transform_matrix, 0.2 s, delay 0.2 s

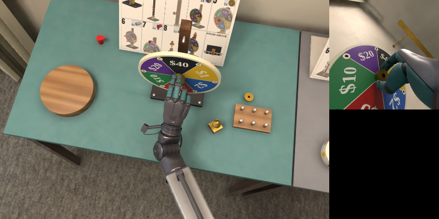R 812 118 238, 95 -32 3, -4 -2 100, 31, tips 15 18 122, 23 62 122, 7 65 122, -8 29 64, -17 31 57. Base. Camera 422 194 1131, 32 -3 -95, -11 -99 0
matrix: 0.315 -0.040 0.948 0.812 0.948 -0.021 -0.316 0.118 0.032 0.999 0.031 0.238; gripper: 0.031; thumb: 0.015 0.018 0.122; index: 0.023 0.062 0.122; middle: 0.007 0.065 0.122; ring: -0.008 0.029 0.064; little: -0.017 0.031 0.057
base: 0.000 0.000 0.000

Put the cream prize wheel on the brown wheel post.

matrix: 0.315 -0.043 0.948 0.822 0.948 -0.018 -0.316 0.116 0.031 0.999 0.035 0.238; gripper: 0.016; thumb: 0.019 0.049 0.112; index: 0.021 0.049 0.119; middle: 0.005 0.052 0.116; ring: -0.009 0.029 0.063; little: -0.016 0.031 0.057
